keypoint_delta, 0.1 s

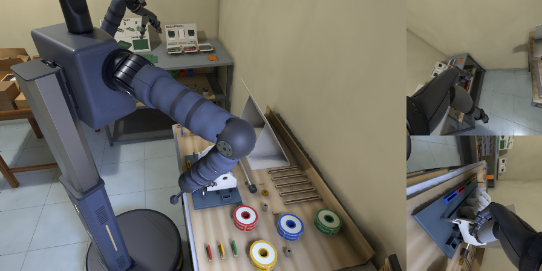R 37 799 706, 67 72 20, -32 4 95, 0, tips 14 39 124, 20 54 125, 4 53 125, -12 52 121, -27 51 110. L -268 409 1356, 0 100 0, -67 0 -75, 96, tips 15 12 123, 21 -106 124, 4 -106 125, -13 -107 122, -28 -104 102. Base. Camera 891, 0 62 79, 100 1 0

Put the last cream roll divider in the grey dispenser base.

R499501499500500501499500501t496529485i499479490m500492496r502494497l500500500 L500500500 B500500500
